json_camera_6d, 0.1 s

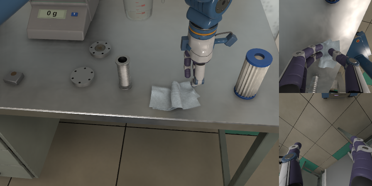R 455 211 419, 3 64 77, -63 -58 52, 126, tips 0 -75 146, 12 74 147, -12 74 147. L 140 -41 683, 3 62 78, 5 78 -63, 14, tips 0 16 145, 12 -15 146, -12 -15 147. Camera 565, -4 -64 -77
{"right": {"position": [0.455, 0.211, 0.419], "rotation": [-0.777, 0.499, -0.384, -0.629, -0.582, 0.516], "gripper": 0.126, "thumb": [0.000, -0.075, 0.146], "index": [0.012, 0.074, 0.147], "middle": [-0.012, 0.074, 0.147]}, "left": {"position": [0.140, -0.041, 0.683], "rotation": [0.998, -0.064, 0.007, 0.054, 0.778, -0.626], "gripper": 0.014, "thumb": [0.000, 0.016, 0.145], "index": [0.012, -0.015, 0.146], "middle": [-0.012, -0.015, 0.147]}}

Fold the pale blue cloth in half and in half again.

{"right": {"position": [0.456, 0.211, 0.419], "rotation": [-0.777, 0.501, -0.382, -0.629, -0.582, 0.516], "gripper": 0.126, "thumb": [0.000, -0.075, 0.146], "index": [0.012, 0.074, 0.147], "middle": [-0.012, 0.074, 0.147]}, "left": {"position": [0.145, -0.041, 0.684], "rotation": [0.983, -0.162, 0.087, 0.180, 0.768, -0.614], "gripper": 0.014, "thumb": [0.000, 0.016, 0.146], "index": [0.012, -0.015, 0.147], "middle": [-0.012, -0.015, 0.147]}}
